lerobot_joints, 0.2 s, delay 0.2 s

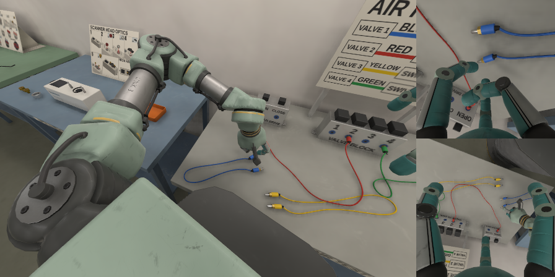R joints 123 30 -77 105 -106 140 122, 363 -121 385, 0 0 -100, 0 100 0, 142, tips 0 -82 147, 71 41 147, -71 41 147. L joints 99 36 -111 125 -135 78 -130, 469 115 61, 31 -13 -94, -87 36 -34, 33, tips 0 -29 102, 20 -11 146, -19 -11 146. Torso joints 305. Base. Head 36 49. Camera 88 46 536, 52 39 -76, 59 -80 0
{"right_j1.pos": 123.4, "right_j2.pos": 30.3, "right_j3.pos": -76.6, "right_j4.pos": 105.3, "right_j5.pos": -105.9, "right_j6.pos": 139.5, "right_j7.pos": 121.5, "right_grip.pos": 100, "right_thumb_x.pos": 0.0, "right_thumb_y.pos": -81.8, "right_thumb_z.pos": 146.7, "right_index_x.pos": 70.7, "right_index_y.pos": 40.8, "right_index_z.pos": 146.7, "right_middle_x.pos": -70.7, "right_middle_y.pos": 40.8, "right_middle_z.pos": 146.7, "left_j1.pos": 98.9, "left_j2.pos": 36.4, "left_j3.pos": -110.7, "left_j4.pos": 124.8, "left_j5.pos": -134.8, "left_j6.pos": 77.6, "left_j7.pos": -130.0, "left_grip.pos": 23, "left_thumb_x.pos": 0.0, "left_thumb_y.pos": -28.5, "left_thumb_z.pos": 102.5, "left_index_x.pos": 19.8, "left_index_y.pos": -11.4, "left_index_z.pos": 146.5, "left_middle_x.pos": -19.2, "left_middle_y.pos": -11.0, "left_middle_z.pos": 146.4, "t1.pos": 304.5, "forward.pos": 0.0, "left.pos": 0.0, "turn_left.pos": 0.0, "pan.pos": 36.5, "tilt.pos": 49.3}

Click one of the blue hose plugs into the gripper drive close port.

{"right_j1.pos": 123.4, "right_j2.pos": 30.3, "right_j3.pos": -76.6, "right_j4.pos": 105.3, "right_j5.pos": -105.9, "right_j6.pos": 139.5, "right_j7.pos": 121.5, "right_grip.pos": 100, "right_thumb_x.pos": 0.0, "right_thumb_y.pos": -81.8, "right_thumb_z.pos": 146.7, "right_index_x.pos": 70.7, "right_index_y.pos": 40.7, "right_index_z.pos": 146.8, "right_middle_x.pos": -70.7, "right_middle_y.pos": 40.7, "right_middle_z.pos": 146.8, "left_j1.pos": 98.4, "left_j2.pos": 36.7, "left_j3.pos": -111.2, "left_j4.pos": 126.7, "left_j5.pos": -136.4, "left_j6.pos": 77.9, "left_j7.pos": -128.7, "left_grip.pos": 23, "left_thumb_x.pos": 0.0, "left_thumb_y.pos": -28.6, "left_thumb_z.pos": 102.4, "left_index_x.pos": 19.8, "left_index_y.pos": -11.0, "left_index_z.pos": 146.7, "left_middle_x.pos": -19.8, "left_middle_y.pos": -11.4, "left_middle_z.pos": 146.4, "t1.pos": 304.5, "forward.pos": 0.0, "left.pos": 0.0, "turn_left.pos": 0.0, "pan.pos": 36.5, "tilt.pos": 49.3}
